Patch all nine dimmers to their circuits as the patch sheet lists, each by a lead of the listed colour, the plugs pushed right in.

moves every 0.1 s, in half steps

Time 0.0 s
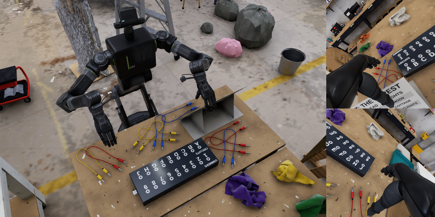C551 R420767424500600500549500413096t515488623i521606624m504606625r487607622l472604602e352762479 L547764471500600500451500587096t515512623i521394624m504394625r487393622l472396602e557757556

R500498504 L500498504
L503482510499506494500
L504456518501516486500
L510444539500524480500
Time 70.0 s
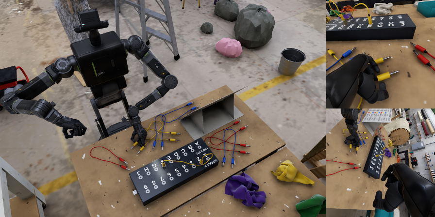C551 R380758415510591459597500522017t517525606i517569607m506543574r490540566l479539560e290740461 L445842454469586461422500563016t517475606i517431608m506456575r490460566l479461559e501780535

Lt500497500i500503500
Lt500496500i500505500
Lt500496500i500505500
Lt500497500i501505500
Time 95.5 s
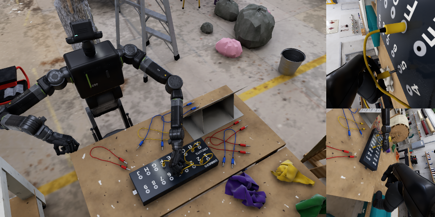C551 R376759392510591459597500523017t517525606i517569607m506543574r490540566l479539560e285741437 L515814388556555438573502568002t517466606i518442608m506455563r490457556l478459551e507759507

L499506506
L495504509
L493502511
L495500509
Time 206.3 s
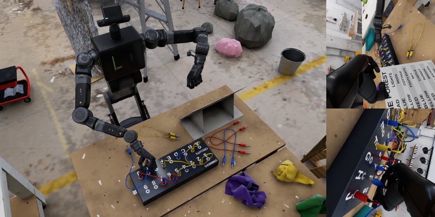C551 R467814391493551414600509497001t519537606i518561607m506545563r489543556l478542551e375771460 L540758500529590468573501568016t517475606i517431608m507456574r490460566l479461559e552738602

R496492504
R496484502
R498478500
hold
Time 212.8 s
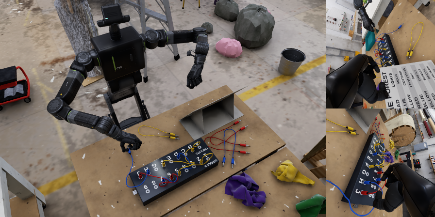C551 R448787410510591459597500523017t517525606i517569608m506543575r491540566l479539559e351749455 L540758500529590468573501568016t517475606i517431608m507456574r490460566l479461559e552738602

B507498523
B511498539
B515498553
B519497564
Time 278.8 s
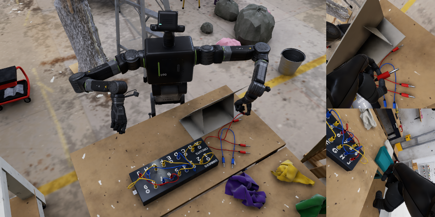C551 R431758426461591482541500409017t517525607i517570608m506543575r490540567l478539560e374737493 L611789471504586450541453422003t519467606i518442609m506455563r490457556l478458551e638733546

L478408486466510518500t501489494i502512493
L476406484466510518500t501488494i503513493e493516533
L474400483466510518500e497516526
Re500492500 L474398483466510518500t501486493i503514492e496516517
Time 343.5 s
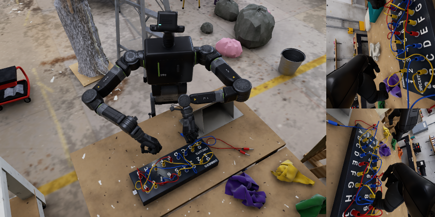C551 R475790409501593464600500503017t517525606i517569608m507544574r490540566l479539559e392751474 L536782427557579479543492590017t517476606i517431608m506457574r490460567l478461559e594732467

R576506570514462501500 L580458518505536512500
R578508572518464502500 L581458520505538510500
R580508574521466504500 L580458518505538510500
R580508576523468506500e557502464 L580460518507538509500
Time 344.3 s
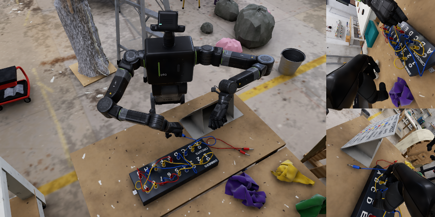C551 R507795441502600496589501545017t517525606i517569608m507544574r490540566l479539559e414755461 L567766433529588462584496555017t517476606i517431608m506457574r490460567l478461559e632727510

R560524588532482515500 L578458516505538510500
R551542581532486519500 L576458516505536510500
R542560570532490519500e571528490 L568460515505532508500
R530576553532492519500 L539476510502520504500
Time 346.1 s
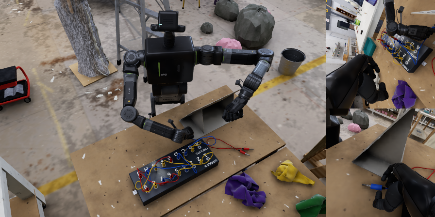C551 R521834466481594529584500555017t517525606i517569608m507544574r490540566l479539559e442774464 L582758436514591460595500533017t517476606i517431608m506457574r490460567l478461559e637728526

hold
hold
hold
R503508506500488500500
R507520509500476500500
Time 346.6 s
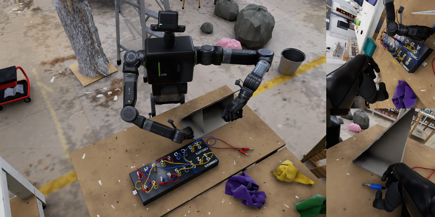C551 R521835466480594528582500557017t517525606i517569608m507544574r490540566l479539559e443774463 L582758436514591460595500533017t517476606i517431608m506457574r490460567l478461559e637728525

R509526511500470500500
R507528507500472500500
R503526506500480500500
R498524504
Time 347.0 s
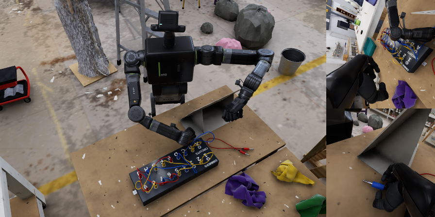C551 R523840467475594524571500571017t517525606i517569608m507544574r490540566l479539559e452776465 L582758436514591460594500533017t517476606i517431608m506457574r490460567l478461559e637728525

R496514502
hold
hold
hold
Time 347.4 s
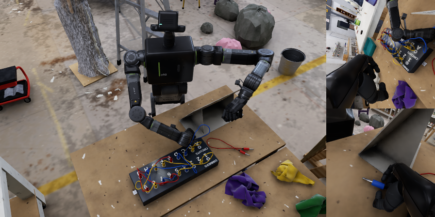C551 R523842467475594524570500571017t517525606i517569608m507544574r490540566l479539559e453777465 L582758436514591460595500533017t517476606i517431608m506457574r490460567l478461559e637728525

hold
hold
hold
hold
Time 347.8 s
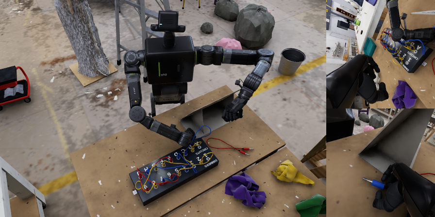C551 R523842467475594524570500571017t517525606i517569608m507544574r490540566l479539559e453777465 L582758436514591460594500533017t517476606i517431608m506457574r490460567l478461559e637728525

hold
hold
Rt500503500i500496500
Rt501505500i501495500
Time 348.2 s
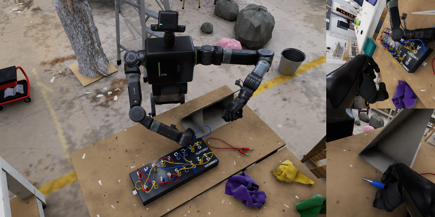C551 R523842467475594524570500571014t517526606i517567608m507544574r490540566l479539559e453777465 L582758436514591460594500533017t517476606i517431608m506457574r490460567l478461559e637728525

Ri501495500
Ri501495500
Rt500502500i500495500
Rt500502500i500495500
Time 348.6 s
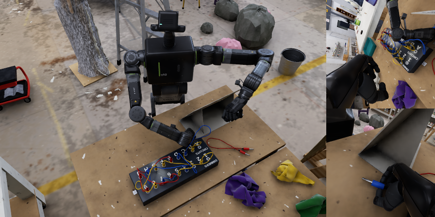C551 R523842467475594524570500571007t518530606i518561608m507544574r490540566l479539559e453777465 L582758436514591460594500533017t517476606i517431608m506457574r490460567l478461559e637728525

Rt500503500i501495500
Rt500503500i500499500
Rt500503498i501495497
Rt501511495i502489494m500500497r500500497l500500498
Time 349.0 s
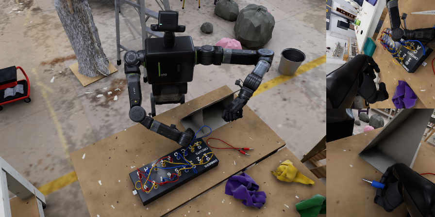C551 R523842467475594524570500571004t518532606i518558608m507544574r490540566l479539559e453777465 L582758436514591460594500533017t517476606i517431608m506457574r490460567l478461559e637728525

Rt502517491i504483490
Rt502517491i503483490m500500497r500500497l501500497
Rt502518491m500500497r500500497
Rt502518490i504483489m500500497l501501498
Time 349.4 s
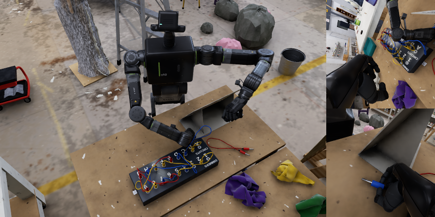C551 R523842467475594524570500571002t518533606i519557608m507544569r491540562l479539556e453777465 L582758436514591460594500533017t517476606i517431608m506457574r490460567l478461559e637728525

Rm500500497r500500497l500500498
Rm500500497l500500498
Rm500500497r499500497l500500498
hold
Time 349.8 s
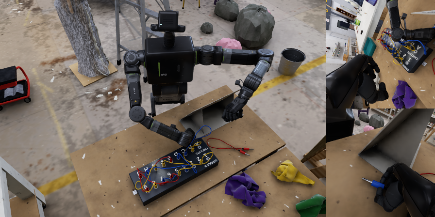C551 R523842467475594524570500571002t518533606i518557608m507544566r490540559l479540553e453777465 L582758436514591460594500533017t517476606i517431608m506457574r490460567l478461559e637728525

R498482498i504482489m500500497r500501498l500501498
R496456496
R491430491495502494500
R487416487489506489500t502518490m500501499r499501499l500501499e447464475
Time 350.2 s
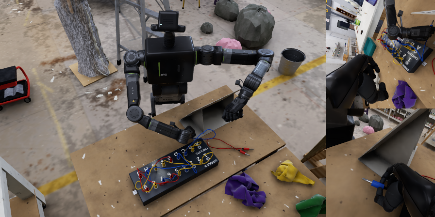C551 R522833466478595522571500571002t518533606i518557608m507544563r490541557l479541552e449774463 L582758436514591460594500533017t517476606i517431608m506457574r490460567l478461559e637728525

R482412482482510484500e429460477
R480414478478514480500e424464484
R479420476475518476500r500501499e421468492
R479422474473518477500
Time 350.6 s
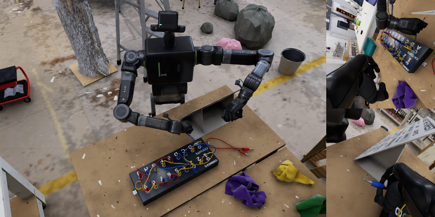C551 R519816461493599508578500563003t518533606i518557608m507545562r490542556l478542551e434766460 L582758436514591460595500533017t517476606i517431608m506457574r490460567l478461559e637728525

R487424469474518479500
R494426464472516479500
R510432459470516479500
R525438455470518481500
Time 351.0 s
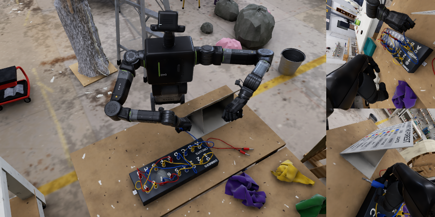C551 R520802452508599487585500553003t518533606i518557608m507545562r490542556l478542551e423761460 L582758436514591460594500533017t517476606i517431608m506457574r490460567l478461559e637728526

R539450452470518481500
R549460449468518481500
R553472448468516483500
R555478448468516485500
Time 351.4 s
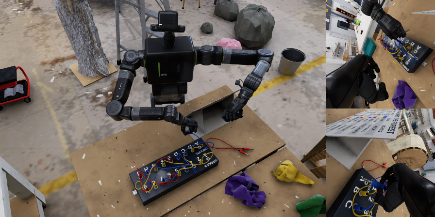C551 R531795440516592465591500542003t518533606i518557608m507545562r490542556l478542551e426758458 L582758436514591460594500533017t517476606i517431608m506457574r490460567l478461559e637728526

R554486444466518485500
R556492444464518486500
R554496444465518488500
R556500442465518488500
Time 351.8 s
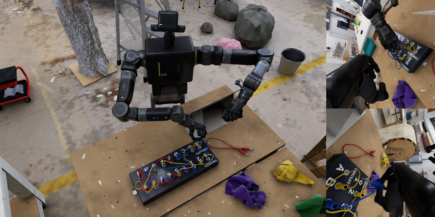C551 R542793427518580443595500530003t518533606i518557608m507545562r490542556l478542551e434760457 L582758436514591460594500533017t517476606i517431608m506457574r490460567l478461559e637728525

R554506442465518490500
R554516442463518490500
R549532449463518492500
R540552460463516494500
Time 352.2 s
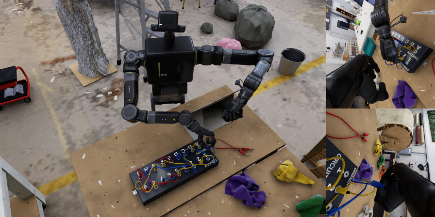C551 R553797415514563423598500518003t518533607i518557608m507545562r490542556l478542551e445767459 L582758436514591460594500533017t517476606i517431608m506457574r490460567l478461559e637728525

R527568473471512495500
R514578484
R503562494
R498532500
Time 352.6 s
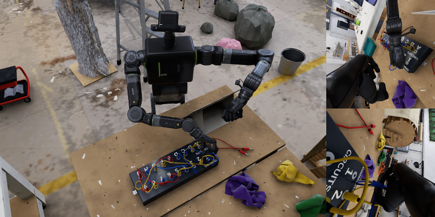C551 R556809412512555417599500515003t518533607i518557608m507545562r490542556l478542551e451778466 L582758436514591460594500533017t517476606i517431608m506457574r490460567l478461559e637728525

R498508502498500500500
hold
hold
R498508504
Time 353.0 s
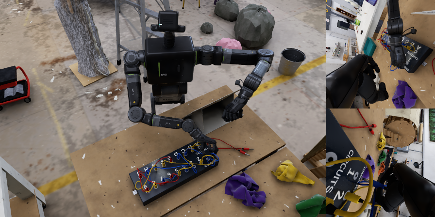C551 R557810412512554417599500515003t518533607i518557608m507545562r490542556l478542551e451779466 L582758436514591460595500533017t517476606i517431608m506457574r490460567l478461559e637728525

R499516506
R498518504
R498512502
R498510502
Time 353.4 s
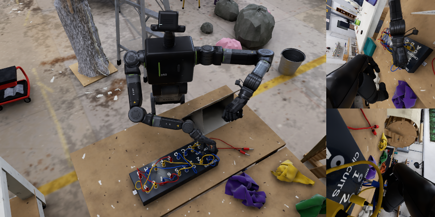C551 R557813412512554417599500515003t518533607i518557608m507545562r490542556l478542551e452780468 L582758436514591460594500533017t517476606i517431608m506457574r490460567l478461559e637728525

R498510502
R498508502
R496506504
R497502508
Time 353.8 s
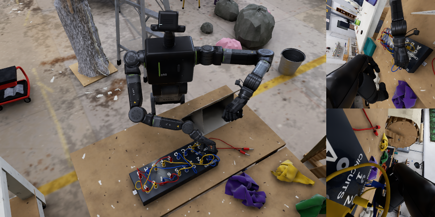C551 R557815413512554417599500515003t518533607i518557608m507545562r490542556l478542551e452781469 L582758436514591460594500533017t517476606i517431608m506457574r490460567l478461559e637728525

R497502510
R497500508
hold
hold
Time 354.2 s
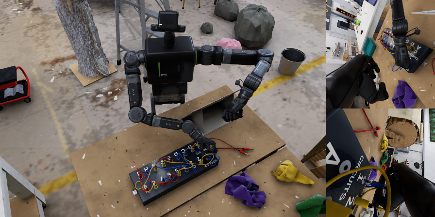C551 R556816414512554417599500515003t517533607i518557608m507545562r490542556l478542551e452782469 L582758436514591460594500533017t517476606i517431608m506457574r490460567l478461559e637728525

hold
R497506508510500501500
R495516513520500502500
R493526511524502503500
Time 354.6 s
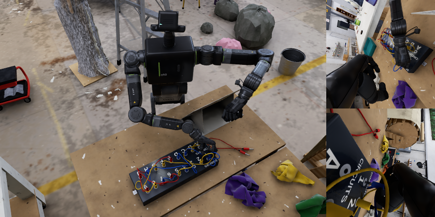C551 R556817415512561421599499515003t516533607i518558609m507545562r490542556l478542551e452781468 L582758436514591460594500533017t517476606i517431608m506457574r490460567l478461559e637728525

R492538505524502503500 L498498502
R494542501517500504500
R496544500508500503500
R496538498
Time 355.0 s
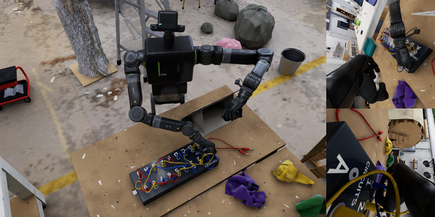C551 R556823416511567427599499514003t515534606i518558609m507545562r490543556l478542551e453779467 L582758437514591460595500533017t517476606i517431608m506457574r490460567l478461559e637728526

hold
hold
R496526498
R496530498
R496532498
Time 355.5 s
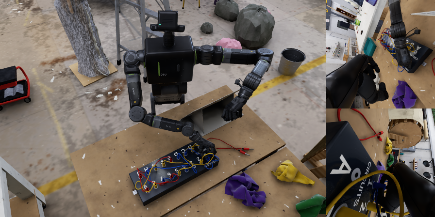C551 R556823416511567427599499515003t514534606i518558609m507545562r490543556l478542551e453780468 L582758437514591460595500533017t517476606i517431608m506457574r490460567l478461559e637728526

hold
hold
hold
R498516500t506516492i504483489m500500501r500500501
R498506500t505506498i502493494m500499505r500500503l501498502e500494496
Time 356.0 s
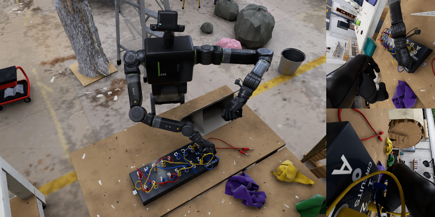C551 R556823416511567427599499514003t514534606i518558609m507545563r490543556l478542551e453780468 L582758437514591460594500533017t517476606i517431608m506457574r490460567l478461559e637728526

R498500500t503496500i499506498m500498508r500498508l500499504
R498490500t503492501i499511498m500500506r500499506l500498505 L500502498500502500500
R500462498t502492502i499512500m499500506r500499505 L506524501500514500500
R501430488t501493501i499506501m499500505r500500504l500500502 L516552502500528500500
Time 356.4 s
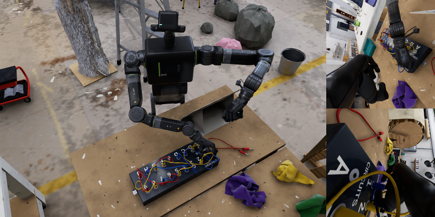C551 R556821416510568428599500514014t517527607i517568607m506544571r490541562l478539556e453778466 L583760436512591460596500529017t517476606i517431608m506457574r490460567l478461559e637729526

R506414463502502500500t500497500r500500504l501500502 L524570503500538500500
R512412438506504499500t500500499r500500503 L526574501498540500500
R514418422510508499500l500500502e542414461 L528576501500540500500
R507422419512510499500l500500502 L528576501500540498500
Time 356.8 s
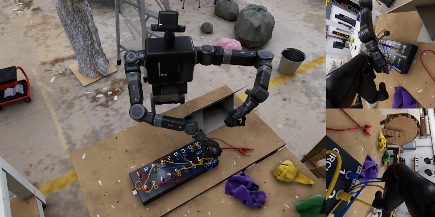C551 R558805405508571430599500511017t518524607i517569608m506543574r490541566l479539558e456765459 L588775436501591458600500503017t517476606i517431608m506457574r490460567l478461559e637732526

R475422430512512499500 L526576503500542498500
R439428456512510499500 L524574503498542500500
R410438483512510499500r500500499 L524572503500540500500e492512467
R398446503512510499500 L524574503500540498500
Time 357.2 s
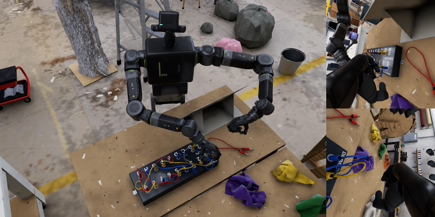C551 R549791395504576436600498504016t517525606i517569608m506543574r490541567l478539560e451755455 L593791437488591459597501474017t517476606i517431608m506457574r490460567l478461559e636735521

R391458518512510501500e405482496 L526574501498540498500
R392464526510510501500e404480502 L526572503500540498500
R393468529510508501500 L522558502503538492500
R391470532510508501500 L514540503504536485500
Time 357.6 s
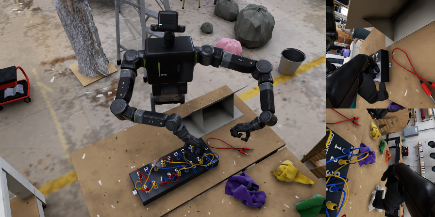C551 R527784399500581441600498497016t517525606i517569608m506543574r490541566l478539560e431751455 L598806437480591464586499449017t517476606i517431608m506457574r490460567l478461559e633739511

R389468532510508501500 L508524501504534479500
R389470534510508501500 L504518502503534476500
R391470532510508499500 L504518502505534475500
R393472531510508499500 L506518501505532475500
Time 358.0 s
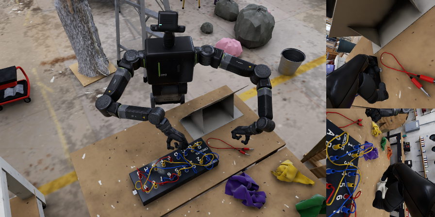C551 R505777405497584447600498492016t517525606i517569608m506543574r490541566l478539560e411749460 L600811437486595472570489429017t517476606i517431608m506457574r490460567l478461559e629740503

R393472531508508501500 L506518501505532475500
R391470532508506501500 L504518502505532475500
R391470532508506501500e417474555 L504518502505532475500
R389470532508506499500e422474561 L504516502505532475500
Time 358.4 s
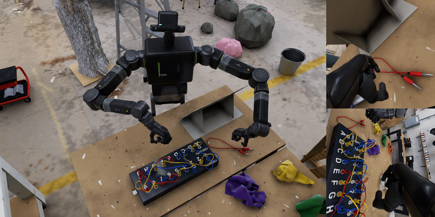C551 R483772412495587451599499487016t517525606i517569608m506543574r490541566l478539560e394745470 L602815437496597477550482415017t517476606i517431608m506457574r490460567l478461559e625740496

R389470532506506499500e423474569 L504516502505532475500
R391472532506504501500 L504516502504532477500
R391470532506504501500 L506518503504534477500
R391470532506504499500 L506518503505534475500
